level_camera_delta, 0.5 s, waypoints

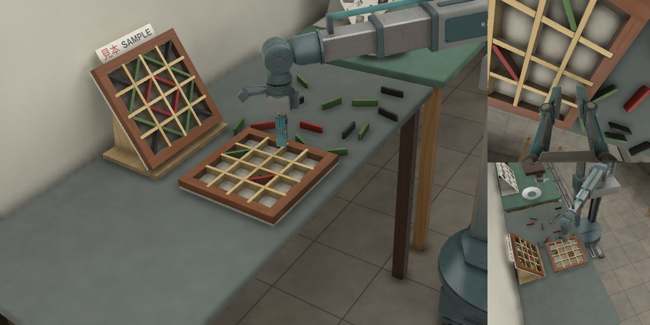R 23 834 1345, 0 100 0, 16 0 99, 24. Camera 910, -5 56 83, 100 9 0

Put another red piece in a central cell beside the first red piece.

R586522648500553499500
